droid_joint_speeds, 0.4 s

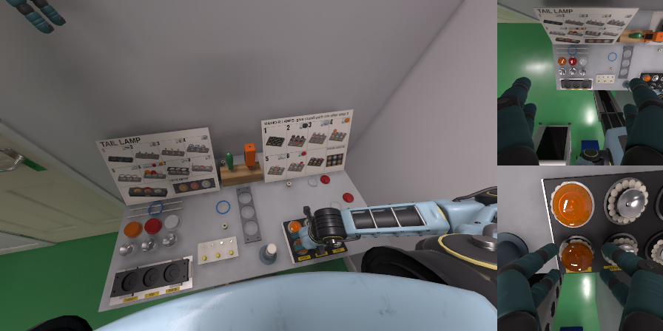R joints 39 75 -97 138 -145 66 -11, 210 -235 70, 0 0 -100, -5 -100 0, 50, tips 19 -33 131, 19 33 131, -19 34 131, -19 -34 131. L joints 148 24 -135 49 -43 115 -76, 490 285 646, 0 0 -100, 0 -100 0, 112, tips 19 66 131, 19 -66 131, -19 -66 131, -19 66 131. Torso joints 875. Base. Head -10 54. Camera 125 -14 716, 58 -11 -81, -18 -98 0

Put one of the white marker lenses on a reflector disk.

[0.15, 0.48, 0.26, -0.26, 0.70, -0.30, 0.11, 0.54, 0.000, 0.000, 0.000, 0.000, 0.000, 0.000, 0.000, 0.000, 0.000, 0.000, 0.000, 0.000, -0.01, 0.00, 0.00, -0.01, 0.00, 0.00, 0.00, 0.00, 0.000, 0.000, 0.000, 0.000, 0.000, 0.000, 0.000, 0.000, 0.000, 0.000, 0.000, 0.000, 0.000, 0.000, 0.000, 0.000, 0.00, 0.00]
